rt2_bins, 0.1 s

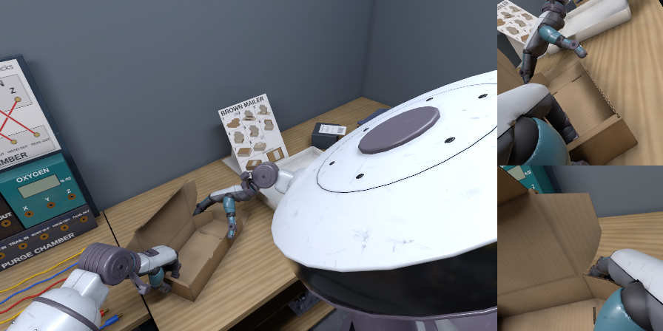R 729 -60 53, -31 71 -64, 95 29 -13, 119, tips 21 -27 144, 30 144 145, 5 142 148. L 626 135 40, 1 0 -100, -48 88 -1, 0, tips 22 -48 152, 24 -72 153, 9 -56 78. Base. Camera 16 202 808, 70 -42 -57, -56 -82 -9

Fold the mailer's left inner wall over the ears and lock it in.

0 127 127 128 128 128 124 0 128 128 128 128 128 128 128 128 128 129 129 128 128 129 124 255 128 129 128 128 128 128 128 128 128 128 128 128
